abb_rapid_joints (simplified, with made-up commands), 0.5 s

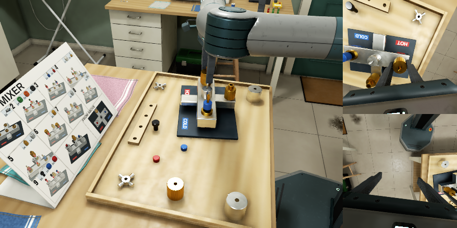R joints 85 43 -58 124 -76 115 -97, 476 -215 264, 0 0 -100, 0 100 0, 128. L joints 97 34 -102 106 93 -80 -70, 583 145 103, 0 0 -100, 62 -79 0, 45. Torso joints 747. Base. Camera 300 1063 687, 33 -71 -63, -91 -42 0
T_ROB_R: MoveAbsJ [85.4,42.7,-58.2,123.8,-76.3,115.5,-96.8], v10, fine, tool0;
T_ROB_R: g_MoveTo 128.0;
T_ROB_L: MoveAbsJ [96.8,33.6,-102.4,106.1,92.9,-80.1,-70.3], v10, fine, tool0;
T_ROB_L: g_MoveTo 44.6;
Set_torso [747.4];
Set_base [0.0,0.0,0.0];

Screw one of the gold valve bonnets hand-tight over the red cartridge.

T_ROB_R: MoveAbsJ [85.0,42.8,-58.4,123.8,-76.7,115.3,-97.1], v10, fine, tool0;
T_ROB_L: MoveAbsJ [95.5,33.5,-101.6,105.6,92.0,-80.6,-141.0], v20, fine, tool0;
T_ROB_L: g_MoveTo 35.8;
Set_torso [750.7];
Set_base [0.0,-0.1,0.0];
